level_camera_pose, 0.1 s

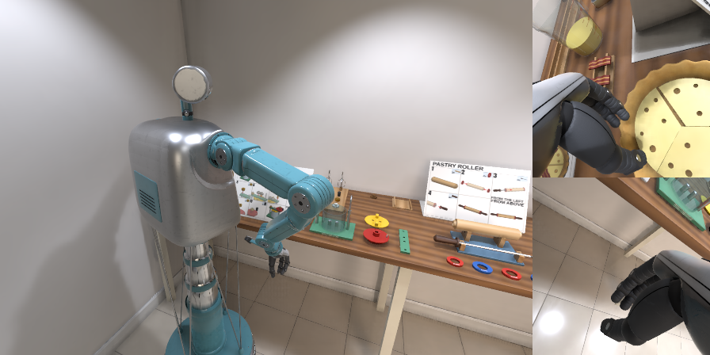R 35 727 798, -12 98 -13, 67 18 72, 24, tips 15 27 125, 21 67 126, 4 67 125. L -297 627 1449, -26 96 -7, -94 -27 -22, 43, tips 16 -16 124, 21 -74 125, 4 -75 125. Base. Camera 1585, 0 38 92, 100 1 0
R509682450488598487567518572024t500500500i500500500m500500500 L426657612474596493406473478043t500500500i500500500m500500500 B500500500

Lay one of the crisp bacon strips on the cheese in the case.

L436658620484599500401484500037t500498500i500503500m500504500
